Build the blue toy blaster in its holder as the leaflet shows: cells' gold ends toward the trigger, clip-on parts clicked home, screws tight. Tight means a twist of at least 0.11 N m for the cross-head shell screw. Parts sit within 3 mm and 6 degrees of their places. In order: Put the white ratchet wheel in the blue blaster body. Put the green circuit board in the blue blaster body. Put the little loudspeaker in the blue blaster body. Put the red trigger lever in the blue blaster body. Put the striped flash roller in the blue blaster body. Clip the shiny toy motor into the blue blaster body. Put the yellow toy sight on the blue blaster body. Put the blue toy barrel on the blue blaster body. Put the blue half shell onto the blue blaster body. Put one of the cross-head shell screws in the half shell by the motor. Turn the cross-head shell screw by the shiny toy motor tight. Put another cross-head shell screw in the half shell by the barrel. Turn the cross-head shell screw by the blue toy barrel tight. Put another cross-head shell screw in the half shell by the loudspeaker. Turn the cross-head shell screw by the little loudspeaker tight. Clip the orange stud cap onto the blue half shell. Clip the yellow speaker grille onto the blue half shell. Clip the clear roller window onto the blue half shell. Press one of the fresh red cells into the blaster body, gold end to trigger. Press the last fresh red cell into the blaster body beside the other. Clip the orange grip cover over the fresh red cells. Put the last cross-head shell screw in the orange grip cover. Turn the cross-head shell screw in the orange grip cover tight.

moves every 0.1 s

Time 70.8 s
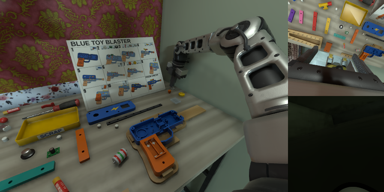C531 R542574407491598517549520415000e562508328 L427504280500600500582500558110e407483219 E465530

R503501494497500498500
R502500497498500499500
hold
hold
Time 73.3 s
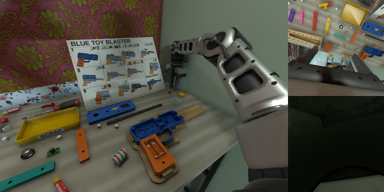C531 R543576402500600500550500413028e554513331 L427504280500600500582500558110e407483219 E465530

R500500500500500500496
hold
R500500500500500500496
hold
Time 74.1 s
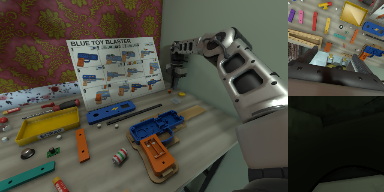C531 R543576402500600500550500413012e554513331 L427504280500600500582500558110e407483219 E465530

R500500500500500500497
hold
hold
hold
R500500500500500500497
R500500500500500500506
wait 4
R500488499
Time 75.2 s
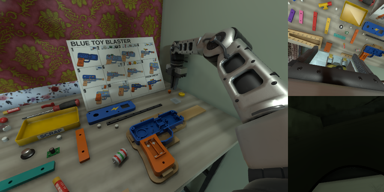C531 R543575402500600500550500413011e554513331 L427504280500600500582500558110e407483219 E465530

R500476497500499500500
R498471491500496500500
R496474485500493500500
R493482479500488500500
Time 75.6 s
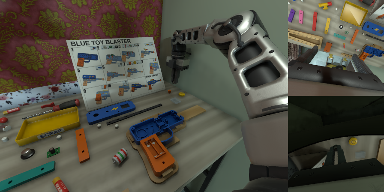C531 R542564397500600501557501418011e557505328 L427504280500600500582500558110e407483219 E465530

R491490474499485500500
R489494472499484500500e521483484
R488494471500484500500e522488485
R488494471500483500500e520489486
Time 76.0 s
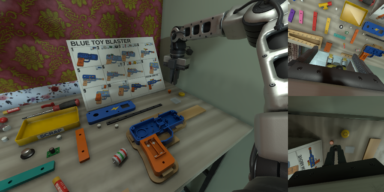C531 R537561385500600501575500434011e566496320 L427504280500600500582500558110e407483220 E465530

R488494471499483500500
R488494471499483500500
R489494471499484500500
R489494472499484500500
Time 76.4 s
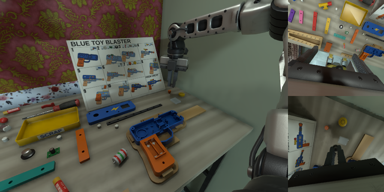C531 R532558372500600500590500456011e573493315 L427504280500600500582500558110e407483219 E465530

R489494473500484500500
R488495473500483500500
R488496471499483500500
R487500469499484500500
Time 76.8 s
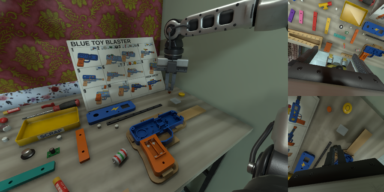C531 R527556359501600500598500480011e578491310 L427504280500600500582500558110e407483219 E465530

R485503468500484500500
R484504468500484500500
R484504468499483501500
R485504467499483501500
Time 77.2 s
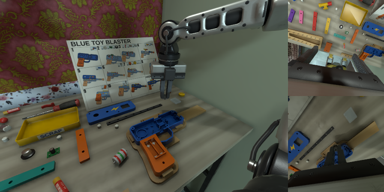C531 R520558345500600500600500506011e580490308 L427504280500600500582500558110e407483219 E465530

R486504467500484500500
R486503467500484500500
R486503467499483500500
R486504467499483500500e494494497
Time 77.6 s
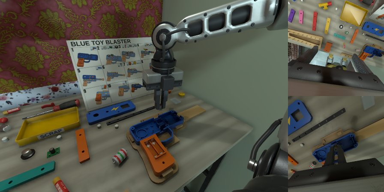C531 R514560330500600500595500531011e580489306 L427504280500600500582500558110e407483219 E465530

R486505468499484500500
R486507470500486500500
R488511475500487500500
R493514486499492501500
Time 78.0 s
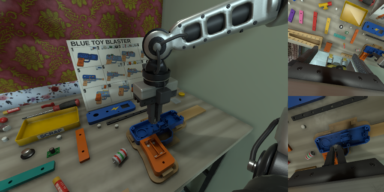C531 R508563319501600501587499550011e576486306 L426504280500600500582500558110e407483220 E465530

R498515496
R500510500
hold
R500500500
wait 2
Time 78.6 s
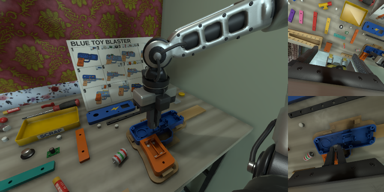C531 R508567318500600500586500550011e575487308 L427504280500600500582500558110e407483219 E465530

R500502499
R501504497
hold
hold
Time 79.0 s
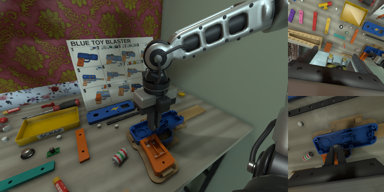C531 R508568317500600500586500550011e575487308 L427504280500600500582500558110e407483219 E465530

R500500500
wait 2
R500501499
R500502499
R500504499
R500505500e499504505
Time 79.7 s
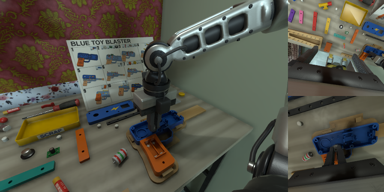C531 R508569317500600500586500550011e575487308 L427504280500600500582500558110e407483219 E465530

R499504500e501507507
R499504500500500500500e501507506
R500504500e500505504
R500504500
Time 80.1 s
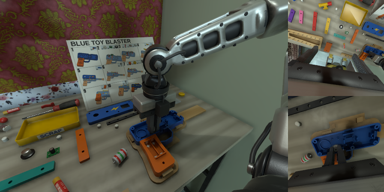C531 R508571317500600500587500550011e575489311 L426504280500600500582500558110e407483219 E465530

R500504500
R500504500
R499503500
hold
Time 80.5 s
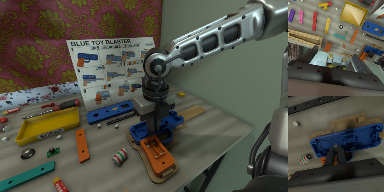C531 R508572317500600500586500550011e575490311 L427504280500600500582500558110e407483219 E465530

hold
hold
hold
R500501500500500500514
R500501500500500500504
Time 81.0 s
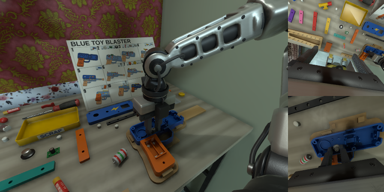C531 R508572317500600500586500550019e574490311 L426504280500600500582500558110e407483219 E465530

R500501500500500500496
R500501500
R501500501500500500496
hold
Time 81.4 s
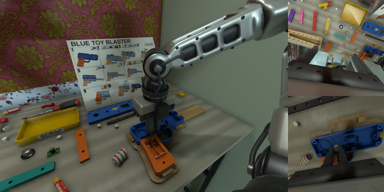C531 R508573317500600500586500550016e574490311 L427504280500600500582500558110e407483219 E465530

R500500500
hold
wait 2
R500490500 L502510504500500500460e501499499
R499479500 L504520508500500500460e501499498
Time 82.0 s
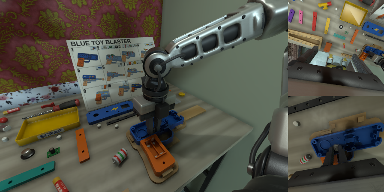C531 R508571317500600500587500550016e575489311 L427506281500600500582500558095e407483219 E465530

R500468501 L505529511500501500460e497503502
R501461501 L506535513500501500460e494508506
R503459502500502500500 L507538515500501500468e493510509
R507460504500504500500 L507538515e494511511
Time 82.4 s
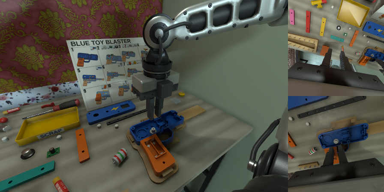C531 R509555318500600500587500549016e579487306 L430520286500600500582500557026e405485222 E465530

R508460506500505500500 L506539514e495512511
R507460506500505499500 L505540514e495512511
R507461506500505499500 L506539514500501500500e496512513
R507462507500506500500 L506539514e495516515
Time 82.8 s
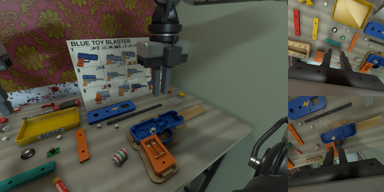C531 R512537320500600500591500542016e582485301 L432538293500600500583501556026e403491227 E465530

R508462507500506500500 L506539514
R507463507500505499500 L506539514501501499500
R505472505500504499500 L506539513
R503482503 L506537513500501500500
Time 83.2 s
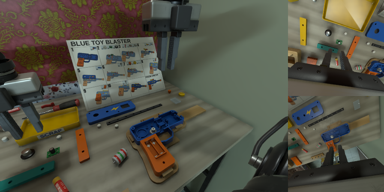C531 R515522323500600500594500535016e581482297 L435555299500600500583500555026e402498234 E465530

R502491502500501500500 L505528510
L503518507
L501512503
L500510501
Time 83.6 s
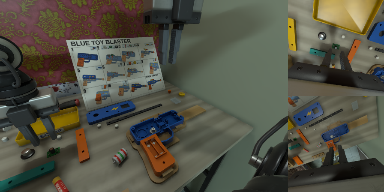C531 R515519323500600500594500534016e580481297 L436565302500600500584500555026e402502239 E465530

L500512500e499501501
L499514499e499502501
L500515499
L500515500
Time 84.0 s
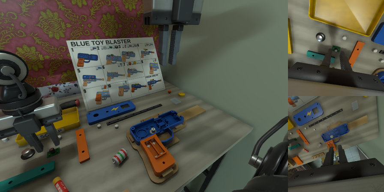C531 R515520323500600500594500534016e580481297 L436571302500600500584500555026e402504240 E465530

L500511500
L500507500
L500504500
hold
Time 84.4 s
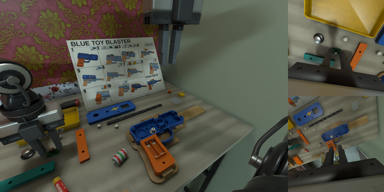C531 R515520323500600500594500534016e580481297 L436575302500600500584500555026e401506240 E465530

hold
hold
L500499500500500500496
L500500500
L500500501500500500496
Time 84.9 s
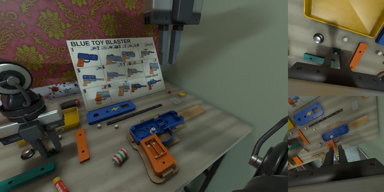C531 R515520323500600500594500534016e580481297 L436575302500600500584500555022e401506240 E465530

hold
L500500500500500500496
hold
L500500500500500500496
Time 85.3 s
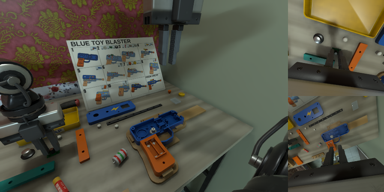C531 R515520323500600500594500534016e580481297 L436575302500600500584500555015e401506240 E465530

hold
L500500500500500500497
hold
hold
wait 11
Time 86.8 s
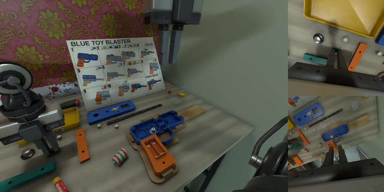C531 R515520323500600500594500534016e580481297 L436575302500600500584500555010e401506240 E465530

L500489500
L501477500
L501467500
L501463499
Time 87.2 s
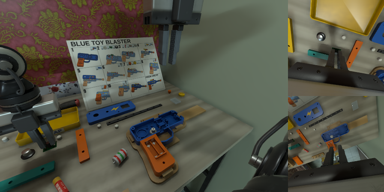C531 R515520323500600500594500534016e580481297 L436566302500600500584500555010e402503239 E465530

L501469499e506486495
L501480500e505489497
L500490500e503495499
hold
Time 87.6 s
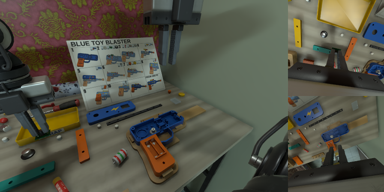C531 R515520323500600500594500534016e580481297 L437556302500600500584500555010e404498237 E465530

hold
hold
B499500497
B499500490
B500500478
